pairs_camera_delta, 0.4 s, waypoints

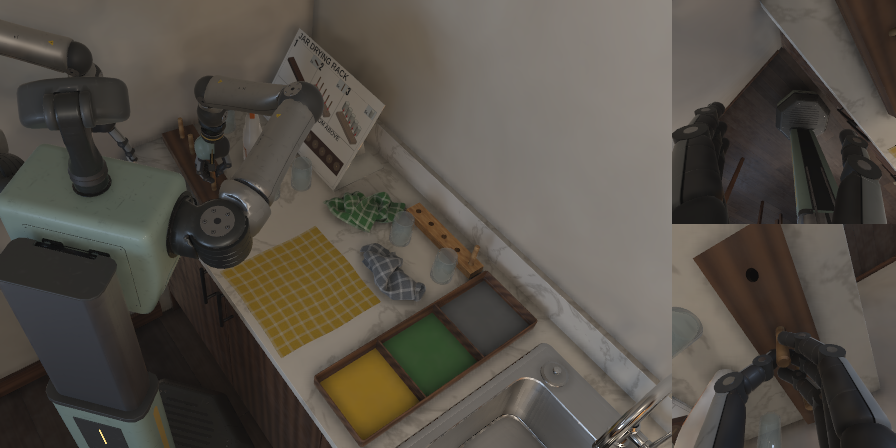R -344 -144 1825, -15 59 79, -97 5 -22, 0, tips 0 -11 145, 23 3 146, 0 7 146, -23 -2 145. L -602 -192 1708, -7 64 76, 97 22 -9, 126, tips 0 76 145, 23 -74 147, 0 -74 147, -23 -74 147. Base. Camera 2320, 8 -64 -76

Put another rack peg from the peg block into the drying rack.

R: position x=+1 y=-3 z=-4 rotation rx=+0.1 ry=+0.0 rz=+0.0 grip=+9 thumb thumb_x=+0 thumb_y=-6 thumb_z=+0 index index_x=+0 index_y=+7 index_z=+0 middle middle_x=+0 middle_y=+6 middle_z=+0 ring ring_x=+0 ring_y=+7 ring_z=+1 | L: position x=+0 y=+0 z=+0 | base forward=+0 left=+0 turn_left=+0.0
